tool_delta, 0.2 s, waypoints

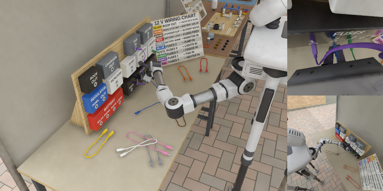R -34 984 1464, -30 77 57, 42 -43 80, 12. Base. Camera 1051, -3 61 79, 100 4 0

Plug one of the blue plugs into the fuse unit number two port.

R506500504500500500488 B500500500
